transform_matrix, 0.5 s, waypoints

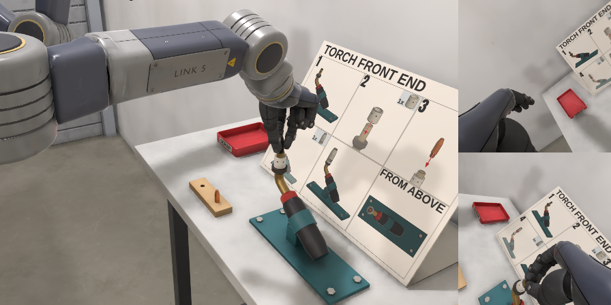R 587 -331 171, 7 4 -100, 85 51 8, 0, tips 16 39 124, 24 53 125, 6 55 124, -11 43 56, -22 42 51. L 519 31 360, 0 0 -100, -100 0 0, 96, tips 15 12 123, 21 -106 124, 4 -106 125, -13 -107 122, -28 -104 102. Base. Camera 206 -890 524, 40 78 -48, 89 -45 0
right matrix: -0.514 0.855 0.072 0.587 0.858 0.513 0.036 -0.331 -0.006 0.080 -0.997 0.171; gripper: 0.000; thumb: 0.016 0.039 0.124; index: 0.024 0.053 0.125; middle: 0.006 0.055 0.124; ring: -0.011 0.043 0.056; little: -0.022 0.042 0.051
left matrix: 0.000 -1.000 -0.002 0.519 -1.000 0.000 0.002 0.031 -0.002 0.002 -1.000 0.360; gripper: 0.096; thumb: 0.015 0.012 0.123; index: 0.021 -0.106 0.124; middle: 0.004 -0.106 0.125; ring: -0.013 -0.107 0.122; little: -0.028 -0.104 0.102
base: 0.000 0.000 0.000

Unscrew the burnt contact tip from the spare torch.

right matrix: -0.789 0.612 0.054 0.589 0.614 0.787 0.064 -0.332 -0.004 0.084 -0.996 0.173; thumb: 0.012 0.052 0.119; index: 0.023 0.051 0.123; middle: 0.006 0.049 0.121; little: -0.021 0.041 0.051
left matrix: 0.000 -1.000 -0.002 0.520 -1.000 0.000 0.003 0.031 -0.003 0.002 -1.000 0.360
